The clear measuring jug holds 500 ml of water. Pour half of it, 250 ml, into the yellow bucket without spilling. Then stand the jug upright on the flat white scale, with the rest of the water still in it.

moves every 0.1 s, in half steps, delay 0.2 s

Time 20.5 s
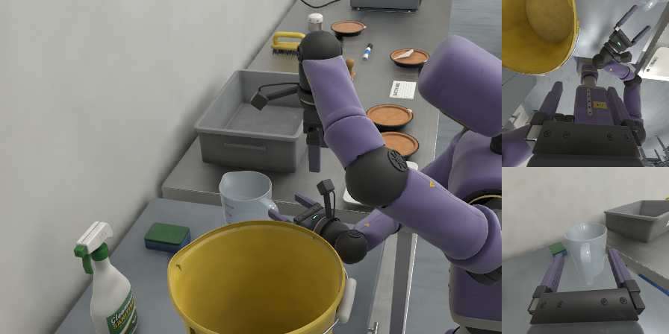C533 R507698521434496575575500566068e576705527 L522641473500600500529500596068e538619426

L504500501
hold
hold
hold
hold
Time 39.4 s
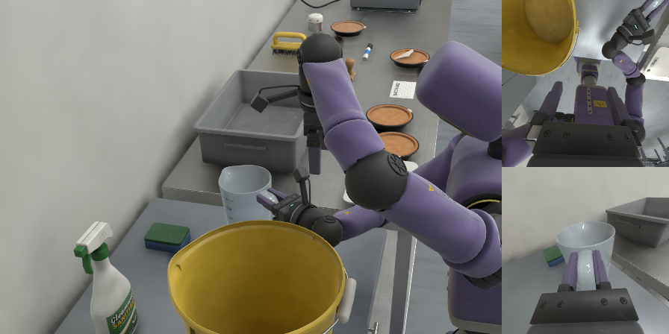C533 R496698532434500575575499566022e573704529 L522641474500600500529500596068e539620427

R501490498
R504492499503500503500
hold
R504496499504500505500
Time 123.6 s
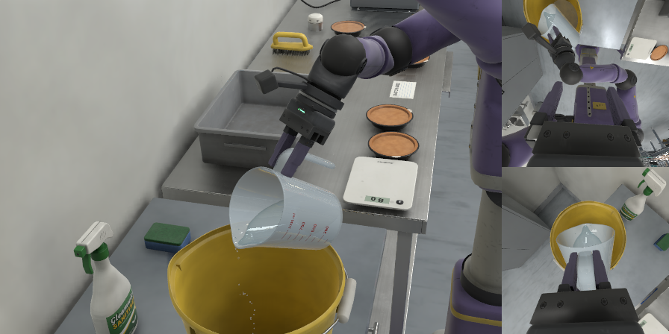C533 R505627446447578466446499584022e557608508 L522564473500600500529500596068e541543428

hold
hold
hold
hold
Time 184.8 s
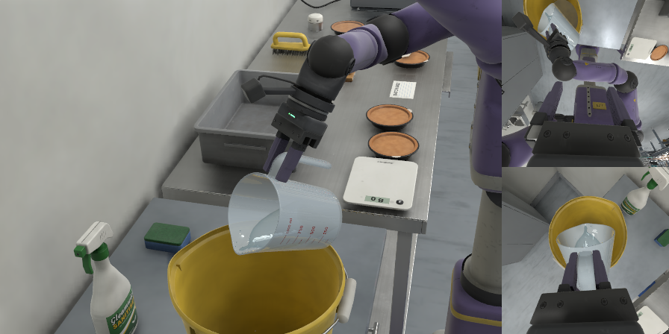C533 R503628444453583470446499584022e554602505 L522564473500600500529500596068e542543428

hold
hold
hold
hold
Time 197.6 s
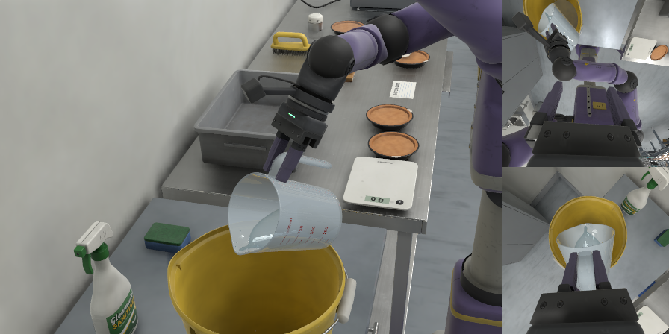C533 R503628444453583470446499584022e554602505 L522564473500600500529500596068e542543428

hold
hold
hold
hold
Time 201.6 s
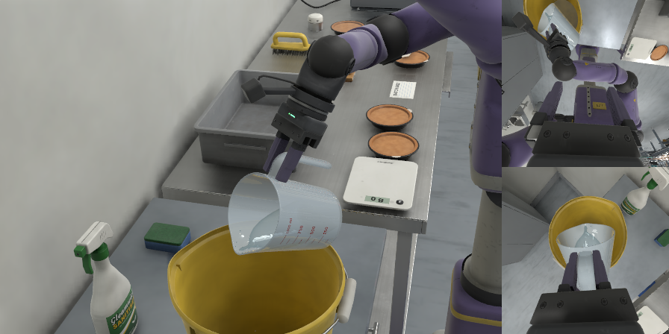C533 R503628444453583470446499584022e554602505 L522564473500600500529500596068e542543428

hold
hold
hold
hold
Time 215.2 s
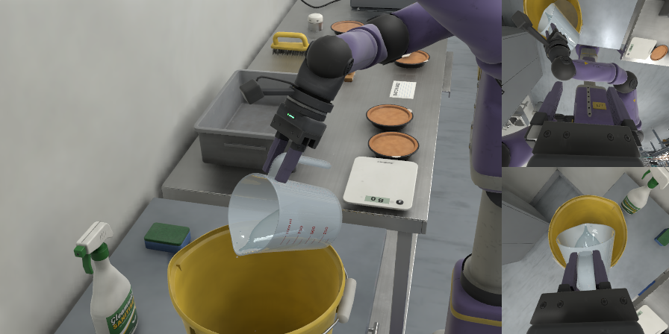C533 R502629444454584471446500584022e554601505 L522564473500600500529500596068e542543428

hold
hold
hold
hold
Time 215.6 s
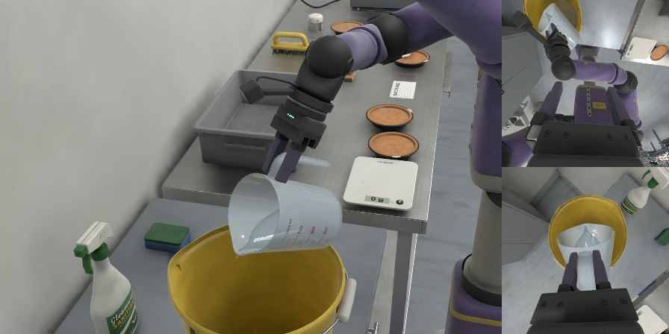C533 R502629444454584471446500584022e554601505 L522564473500600500529500596068e542543428

hold
hold
hold
hold
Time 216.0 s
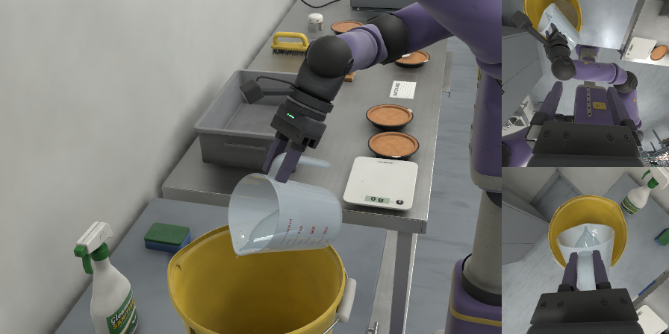C533 R502629444454584471446500584022e554601505 L522564473500600500529500596068e542543428

hold
hold
hold
hold
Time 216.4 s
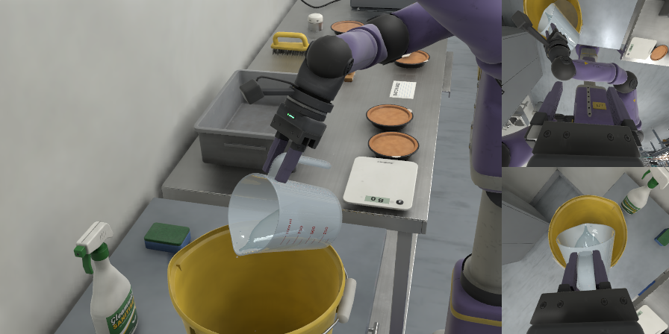C533 R502629444454584471446500584022e554601505 L522564473500600500529500596068e542543428

hold
hold
hold
hold
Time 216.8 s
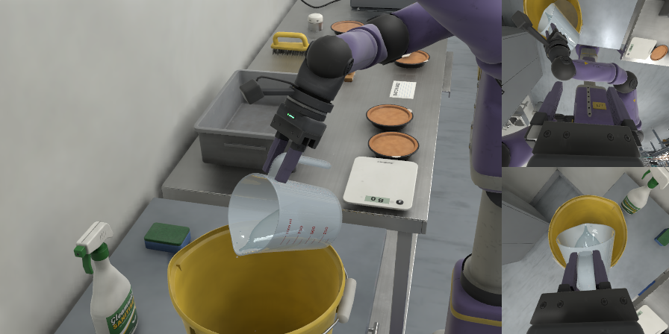C533 R502629444454584471446500584022e554601505 L522564473500600500529500596068e542543428

hold
hold
hold
hold
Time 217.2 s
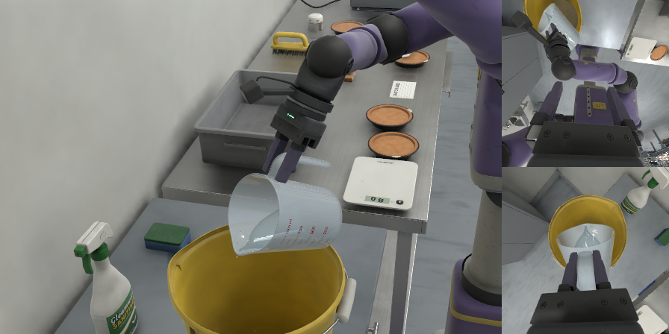C533 R502629444454584471446500584022e554601505 L522564473500600500529500596068e542543428

hold
hold
hold
hold
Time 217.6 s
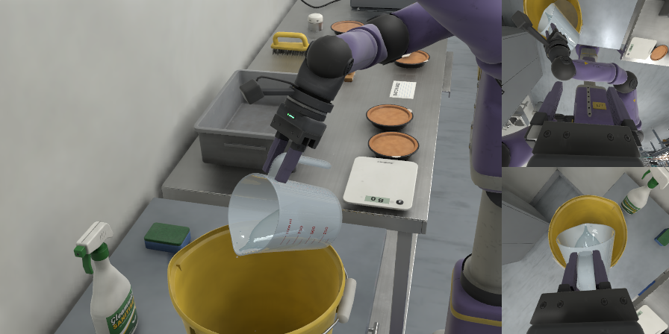C533 R502629444454584471446500584022e554601505 L522564473500600500529500596068e542543428

hold
hold
hold
hold
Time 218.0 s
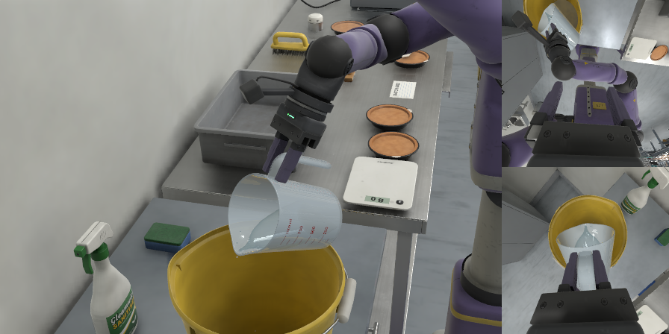C533 R502629444454584471446500584022e554601505 L522564473500600500529500596068e542543428

hold
hold
hold
hold
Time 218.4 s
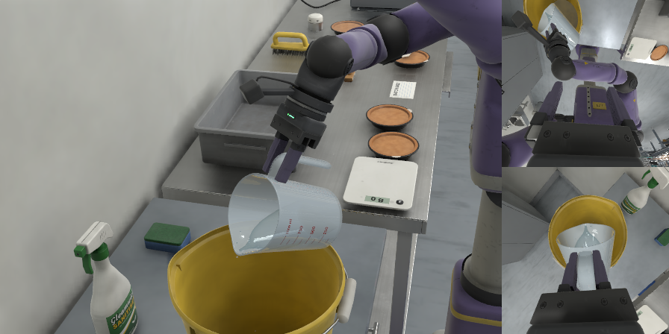C533 R502629444454584471446500584022e554601505 L522564473500600500529500596068e542543428

hold
hold
hold
hold
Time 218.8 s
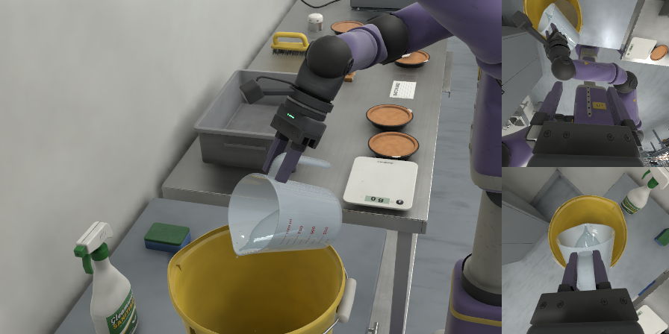C533 R502629444454584471446500584022e554601505 L522564473500600500529500596068e542543428

hold
hold
hold
hold
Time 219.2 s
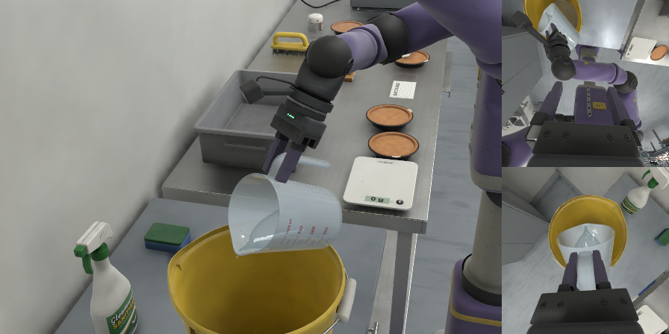C533 R502629444454584471446500584022e554601505 L522564473500600500529500596068e542543428

hold
hold
hold
hold
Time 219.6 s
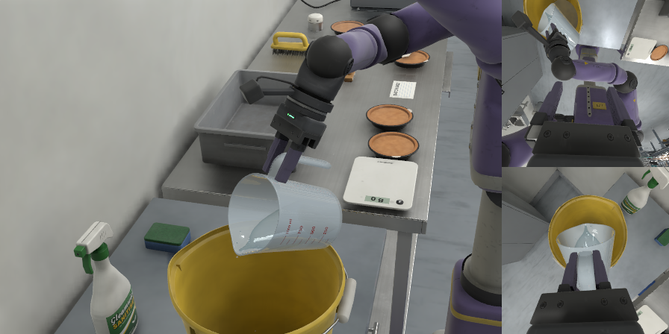C533 R502629444454584471446500584022e554601505 L522564473500600500529500596068e542543428

hold
hold
hold
hold
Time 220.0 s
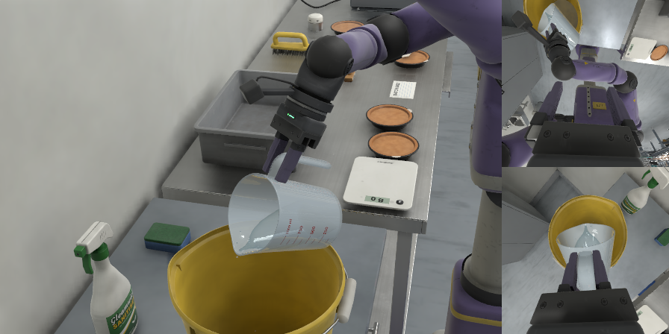C533 R502629444454584471446500584022e554601505 L522564473500600500529500596068e542543428

hold
hold
hold
hold
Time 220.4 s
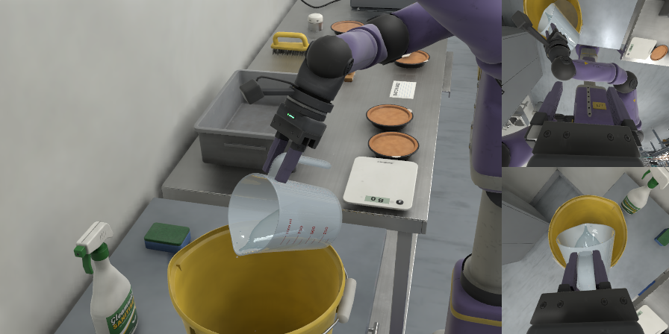C533 R502629444454584471446500584022e554601505 L522564473500600500529500596068e542543428

hold
hold
hold
hold
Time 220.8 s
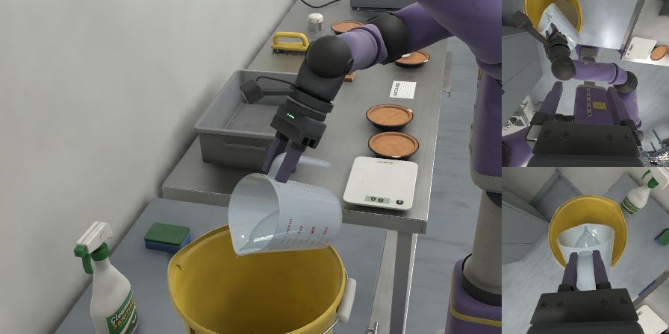C533 R502629444454584471446500584022e554601505 L522564473500600500529500596068e542543428

hold
hold
hold
hold
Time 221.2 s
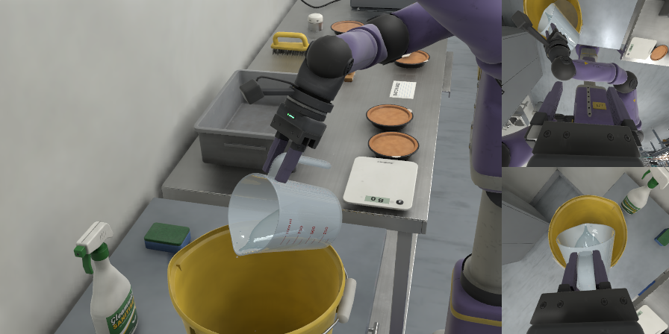C533 R502629444454584471446500584022e554601505 L522564473500600500529500596068e542543428

hold
hold
hold
hold
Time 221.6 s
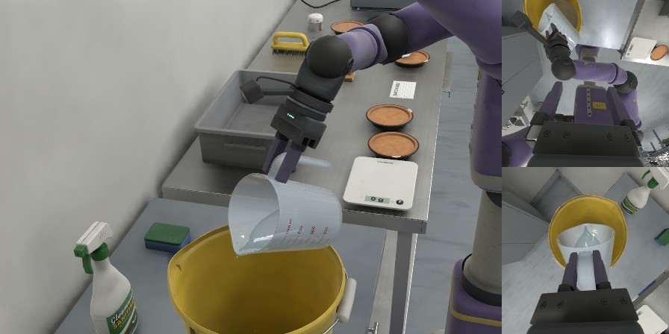C533 R502629444454584471446500584022e554601505 L522564473500600500529500596068e542543428

hold
hold
hold
hold
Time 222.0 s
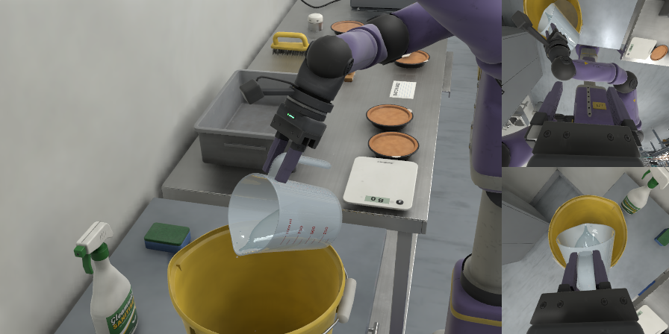C533 R502629444454584471446500584022e554601505 L522564473500600500529500596068e542543428

hold
hold
hold
hold
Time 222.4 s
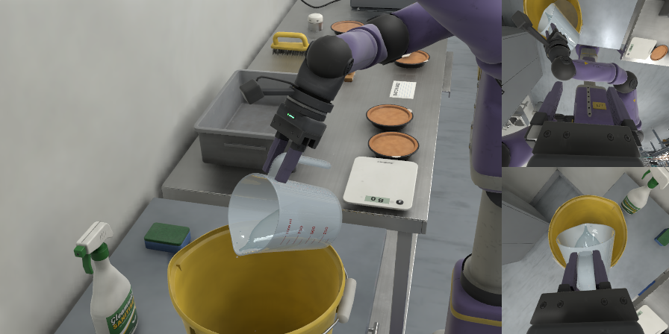C533 R502629444454584471446500584022e554601505 L522564473500600500529500596068e542543428

hold
hold
hold
hold
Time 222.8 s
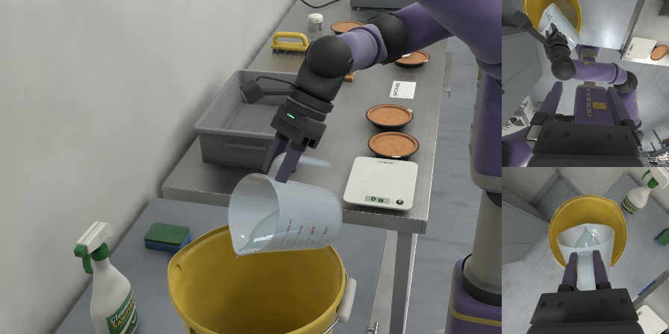C533 R502629444454584471446500584022e554601505 L522564473500600500529500596068e542543428

hold
hold
hold
hold
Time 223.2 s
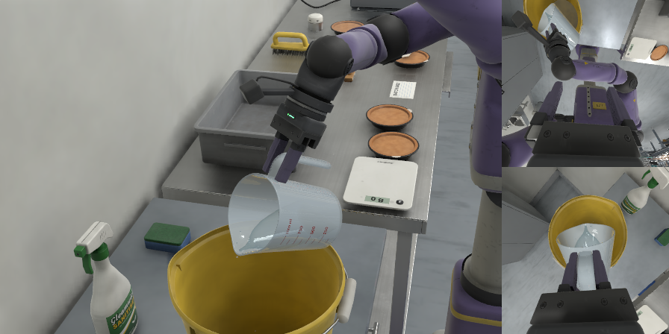C533 R502629444454584471446500584022e554601505 L522564473500600500529500596068e542543428

hold
hold
hold
hold
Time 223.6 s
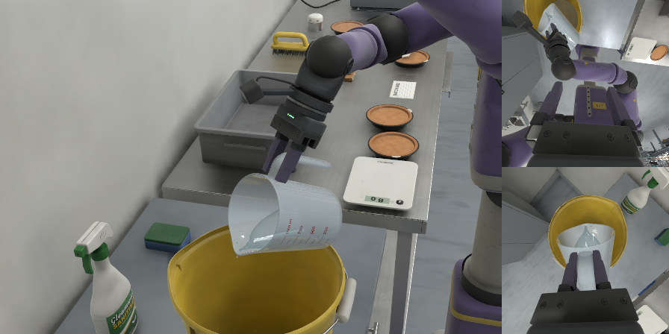C533 R502629444454584471446500584022e554601505 L522564473500600500529500596068e542543428

hold
hold
hold
hold
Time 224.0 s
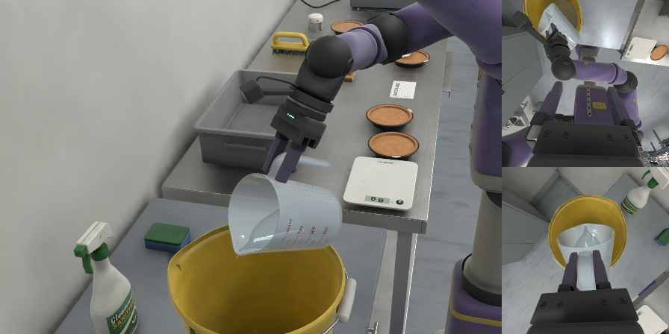C533 R502629444454584471446500584022e554601505 L522564473500600500529500596068e542543428

hold
hold
hold
hold
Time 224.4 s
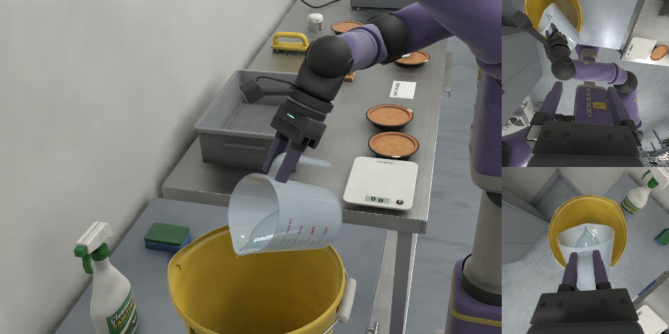C533 R502629444454584471446500584022e554601505 L522564473500600500529500596068e542543428

hold
hold
hold
hold
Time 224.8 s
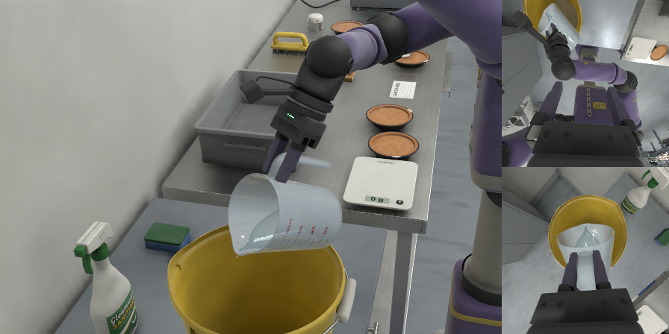C533 R502629444454584471446500584022e554601505 L522564473500600500529500596068e542543428

hold
hold
hold
hold
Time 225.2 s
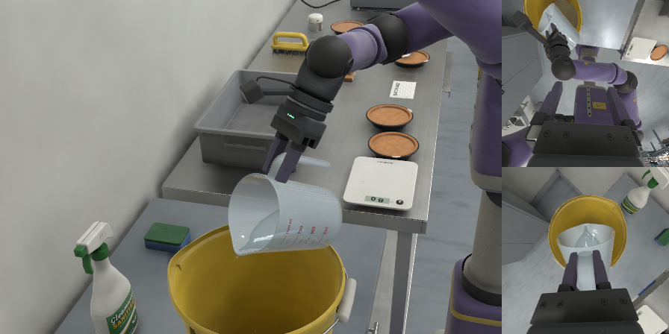C533 R502629444454584471446500584022e554601505 L522564473500600500529500596068e542543428

hold
hold
hold
hold
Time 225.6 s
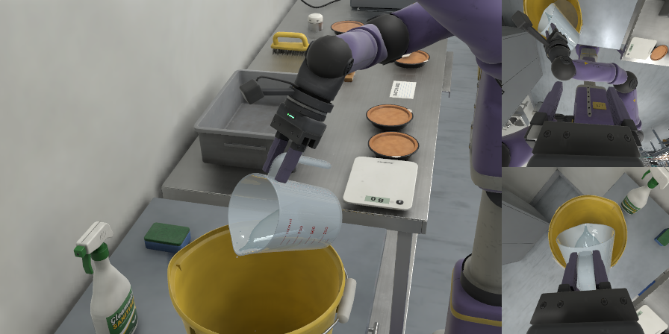C533 R502629444454584471446500584022e554601505 L522564473500600500529500596068e542543428

hold
hold
hold
hold
